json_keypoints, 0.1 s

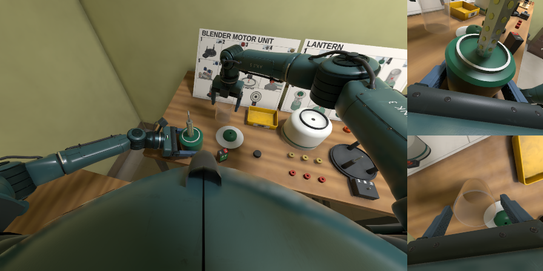R 591 -92 81, 0 0 -100, -41 -91 0, 93. L 436 43 24, 17 -91 -38, -98 -18 0, 90. Base. Head 0 55. Camera 102 0 550, 57 0 -82, 0 -100 0
{"right": {"points": [590.6, -91.4, 201.1, 614.1, -40.0, 81.0, 567.8, -143.6, 81.2]}, "left": {"points": [415.2, 152.7, 69.5, 381.5, 33.3, 24.5, 489.8, 53.6, 24.3]}, "base": [0.0, 0.0, 0.000], "head": [-0.001, 0.959]}

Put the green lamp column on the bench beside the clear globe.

{"right": {"points": [589.6, -91.4, 232.1, 612.4, -41.4, 112.0, 567.4, -142.2, 112.2]}, "left": {"points": [415.3, 152.5, 69.5, 386.4, 34.0, 24.5, 484.9, 52.3, 24.3]}}
